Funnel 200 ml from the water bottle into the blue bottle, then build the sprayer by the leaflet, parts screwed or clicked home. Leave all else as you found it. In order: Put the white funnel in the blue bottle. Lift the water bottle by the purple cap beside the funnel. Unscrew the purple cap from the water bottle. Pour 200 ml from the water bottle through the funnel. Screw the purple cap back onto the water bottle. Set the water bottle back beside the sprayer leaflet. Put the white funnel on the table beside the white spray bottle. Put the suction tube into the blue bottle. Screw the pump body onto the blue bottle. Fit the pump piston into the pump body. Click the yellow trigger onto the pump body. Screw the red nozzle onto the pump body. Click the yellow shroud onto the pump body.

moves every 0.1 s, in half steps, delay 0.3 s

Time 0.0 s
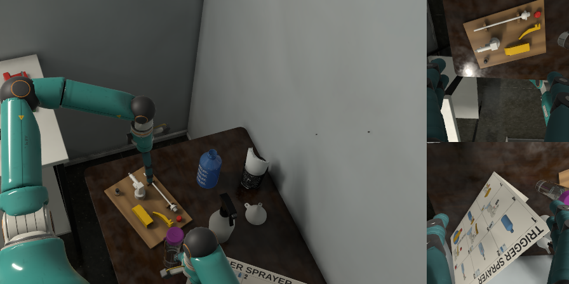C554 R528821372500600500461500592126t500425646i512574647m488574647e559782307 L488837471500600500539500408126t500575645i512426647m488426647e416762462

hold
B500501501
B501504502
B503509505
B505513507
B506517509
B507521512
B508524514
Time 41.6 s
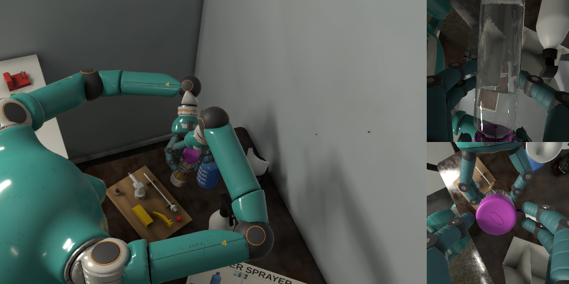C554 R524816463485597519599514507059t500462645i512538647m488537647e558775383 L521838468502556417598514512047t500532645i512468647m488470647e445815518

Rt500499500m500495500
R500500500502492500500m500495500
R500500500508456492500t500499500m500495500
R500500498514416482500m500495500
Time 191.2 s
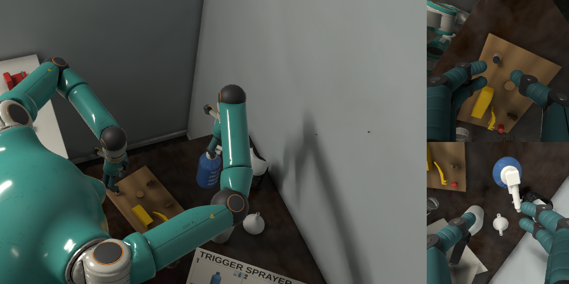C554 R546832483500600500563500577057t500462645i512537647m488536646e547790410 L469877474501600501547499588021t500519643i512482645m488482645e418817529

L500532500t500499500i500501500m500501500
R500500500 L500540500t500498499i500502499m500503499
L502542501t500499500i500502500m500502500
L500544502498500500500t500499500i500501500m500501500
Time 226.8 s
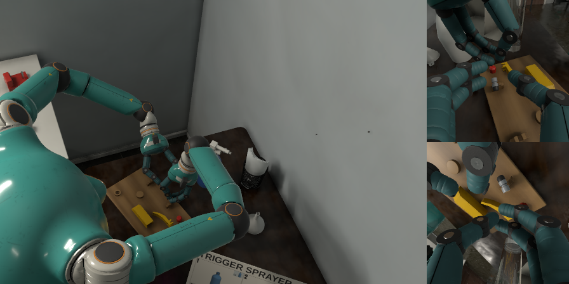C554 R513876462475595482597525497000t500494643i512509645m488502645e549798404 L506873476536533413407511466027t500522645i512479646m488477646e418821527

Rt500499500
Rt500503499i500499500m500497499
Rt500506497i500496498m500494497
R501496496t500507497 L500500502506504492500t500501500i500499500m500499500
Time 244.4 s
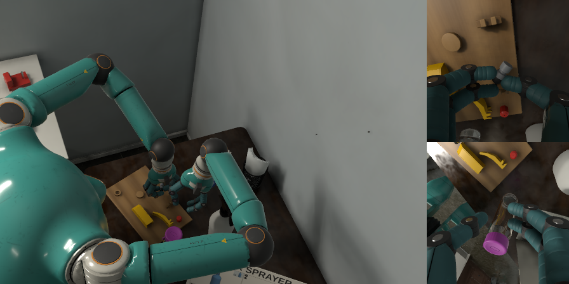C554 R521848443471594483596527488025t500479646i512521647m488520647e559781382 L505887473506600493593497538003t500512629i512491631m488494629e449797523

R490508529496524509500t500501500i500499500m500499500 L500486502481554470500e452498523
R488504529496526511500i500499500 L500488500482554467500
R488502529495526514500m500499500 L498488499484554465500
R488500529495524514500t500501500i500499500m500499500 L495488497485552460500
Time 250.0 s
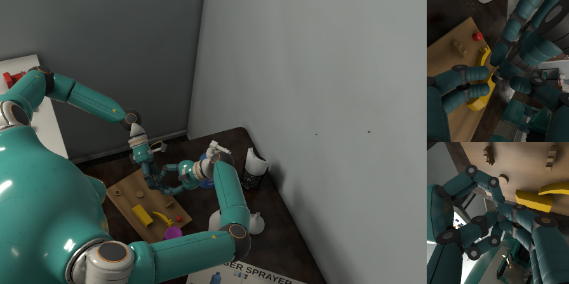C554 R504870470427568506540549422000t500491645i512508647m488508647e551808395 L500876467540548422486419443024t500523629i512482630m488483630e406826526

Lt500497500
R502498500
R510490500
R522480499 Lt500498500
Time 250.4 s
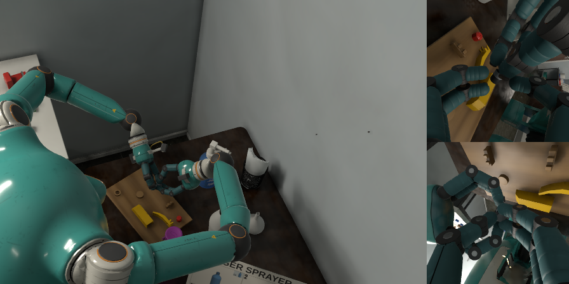C554 R504870470427569506540549423000t500491645i512508646m488508647e551808395 L500876467540548422486419443022t500521630i512482630m488483630e406826526

R530472497 L500494500
R534468498 L499488502
R541462499 L497482507
R547458497 L496478507
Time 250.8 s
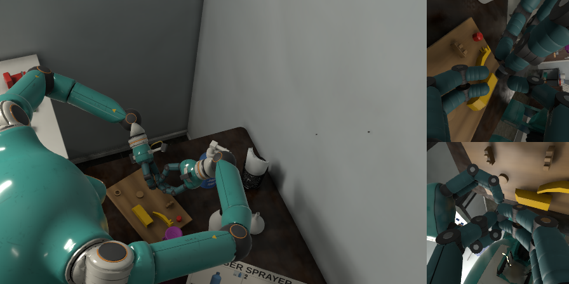C554 R508867469427568506540549423000t500491645i512508646m488508647e552806394 L500876467541548422486419443020t500519630i512482630m488483630e406825527

R548454495 L496474507
R544458496 L496476507
R526474498 L497486507
R508492500
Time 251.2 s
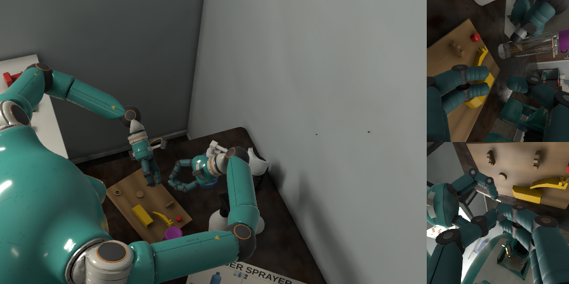C554 R517858469427568506540549422000t500491645i512508646m488508647e554801392 L499871469540548422486419443019t500519630i512482630m488483630e405822528

hold
hold
Lt500501500
L500500498t500507506i500494506m500493506
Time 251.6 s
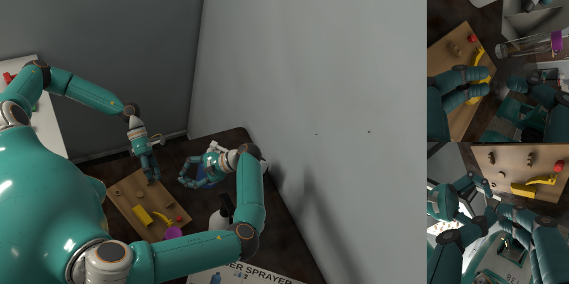C554 R522854468427568506540549422000t500491645i512508646m488508647e554799392 L499869470540548422486419443019t500519630i512482630m488483630e404821529

Lt500522515i500477516m500476516
Lt500542517i500457517m500457517
Lt500546509i500453508m500453508
hold
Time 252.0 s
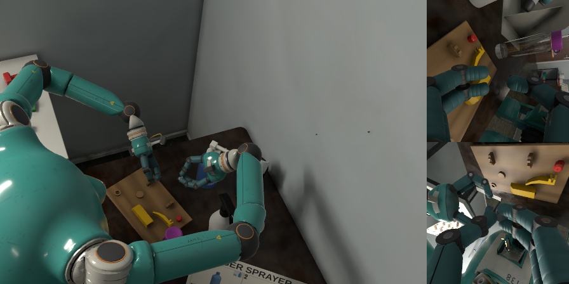C554 R522853468427568506540549422000t500491645i512508646m488508647e554799392 L499869470540548422486419443028t500523634i512478635m488478635e404821529

Lt500517497m500485497
Lt500506498i500495499m500495499
hold
R502498500 L499498502497496505500t500496500i500504500m500504500
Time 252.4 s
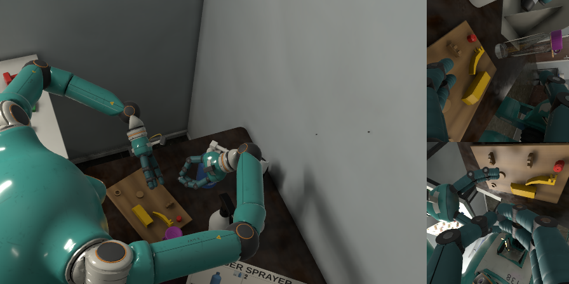C554 R522854468427568506540549422000t500491645i512508646m488508647e554799392 L499869470540548422486419443125t500571647i512429647m488429647e404821529

R510490500 L497496505478480530500t500497501i500503501m500503501
R522480499 L496492507457462555500t500495501i500503501m500504501
R526476498 L494490510448454568500t500496499i500504499m500504499e489482507
R526474498 L494490510446452568500t500493499i500508499m500507499e485480508
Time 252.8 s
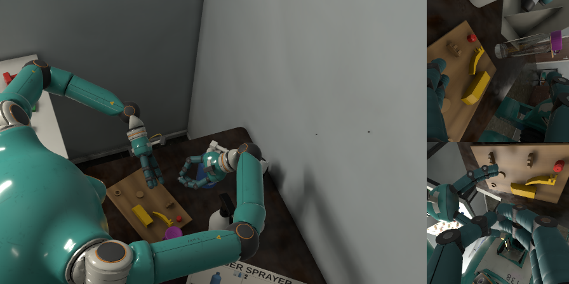C554 R522853468427568505540549422000t500491645i512508646m488508647e555799392 L498869470541547422491417445126t500572646i512429647m488429647e403821529

R527476500 L494490510446452568500t500491499i500510499m500509499e483482508
R524478498 L494492510446454568500t500499500i500500501m500501500
R522478499 L496490511446456568500t500496501i500502501m500503501
R520480499 L501488512444458567500t500498500i500507500m500507500
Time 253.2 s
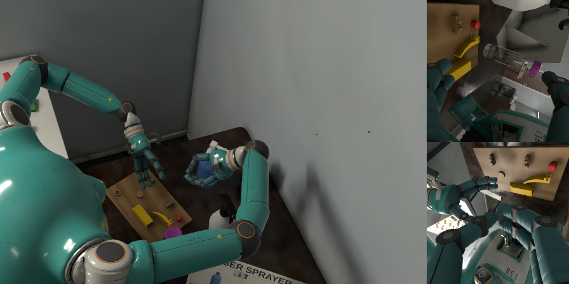C554 R528848468427569506540549423000t500491645i512508646m488508647e555796392 L497866472547538420549414487112t500565646i512436647m488436647e400817530

R516486498 L503488514442458567500t500491499i500509499m500511499
R514488499 L506488515439460565500t500491499i500509499m500510499
R512490499 L508488519434464562500t500492500i500510500m500509500
R508492500 L513490520432466561500t500494500i500511500
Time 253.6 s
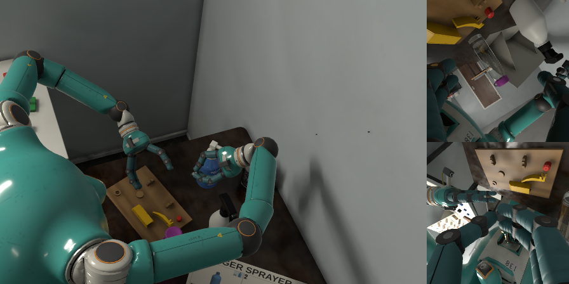C554 R532843467427568506540549423000t500491645i512508646m488508647e555794393 L497864474555532423581455539101t500560646i512442647m488443647e398813532

R506494499e500490502 L515488521430466561500t500494500i500505500m500506500e507490503
L518488523430468559500t500493500i500504500m500505500
L520488524429468558500t500492500i500505500m500505500
R500502500 L521490522427468556500t500492500i500509500m500505500
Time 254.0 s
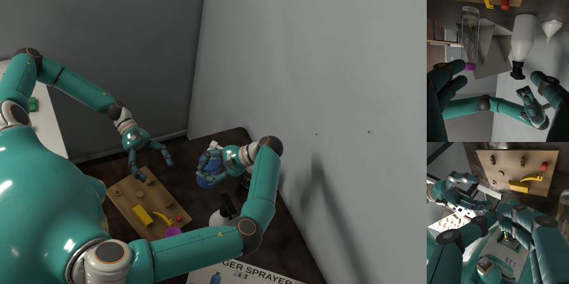C554 R535841467427568506540549423000t500491645i512508646m488508647e555792393 L500861478562523425571522567080t500551646i512454647m488453647e398811532

L524488523425472556500t500492500i500505500m500505500
L526488525422474555500t500496500i500505500m500505500
L529488526422476553500t500495500i500505500m500505500
L531490526422480553500t500496500i500505500m500505500
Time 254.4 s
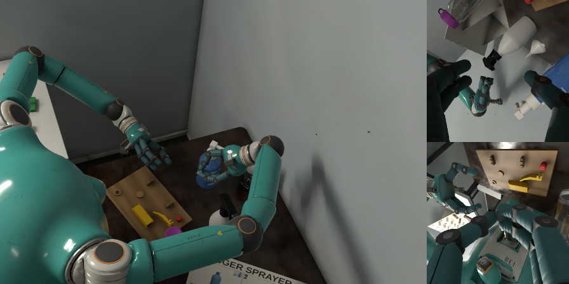C554 R535841467427568506540549422000t500491645i512508646m488508647e555792393 L504858484572514432532580550065t500541646i512461647m488459647e400811533

L533488525420484552500t500499500i500501500m500501500
L533488525417484548500t500496499i500503499m500504499e531492503
L535490527414486547500t500498500i500502500m500503500
L537490528414488547500t500497500i500503500m500502500
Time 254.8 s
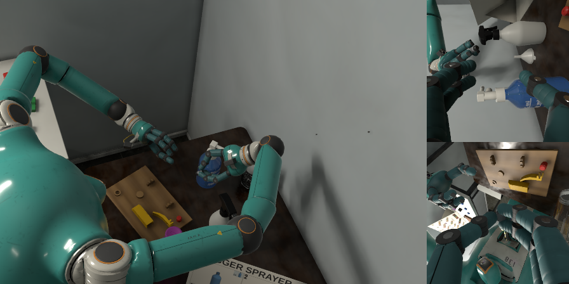C554 R535841467427569506540549422000t500491645i512508646m488508647e555792393 L511855490578507438488599496054t500536646i512466647m488464647e405810533

L537490526414488545500t500499500i500501500m500502500
L537488526411488543500t500497500i500503500m500502500
L537490526412488545500t500499500i500501500
L536490524419488541500t500501500
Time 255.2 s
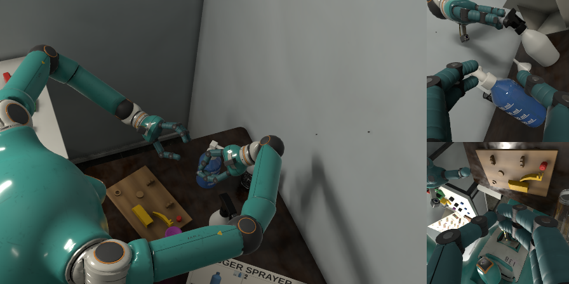C554 R535841467427568506540549422000t500491645i512508646m488508647e555792393 L519853496583498445460566437049t500533645i512468647m488467646e412809533

L522496515451492526500t500501500i500499500
L507498504481498508500
hold
hold
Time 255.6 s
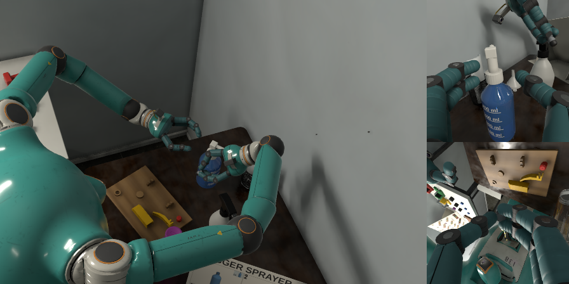C554 R535841467427568506540549422000t500491645i512508646m488508647e555792393 L527851501589495455455504411047t500532645i512469647m488468646e416808533

L522498489502500500500i500501500
L543498480t500495499i500504499m500503499
L548498478502498500500t500497500i500503500m500503500
L544500479t500495499i500504499m500504500e537506489
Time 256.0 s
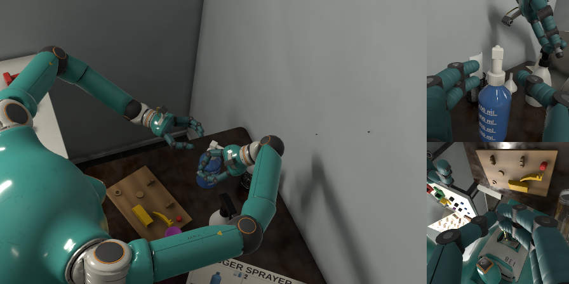C554 R535841467427568506540549422000t500491645i512508646m488508647e555792393 L528851501589495455455500411047t500533645i512468647m488468646e417809532

L539498483t500499501i500501501m500502501
L531498485t500495500i500504500m500503500
L517500492t500501500i500500501m500500501
hold
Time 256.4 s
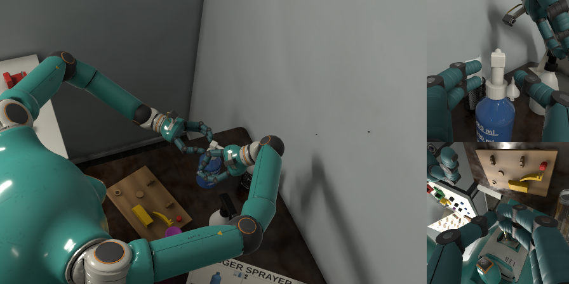C554 R535841467427569506540549422000t500491645i512508646m488508647e555792393 L538850496589495455455501411039t500528645i512472646m488472646e426811530

Lm500499500
L500500500t500496501i500505500m500505500
Lt500496501i500506500m500506500
Lt500496501i500506500
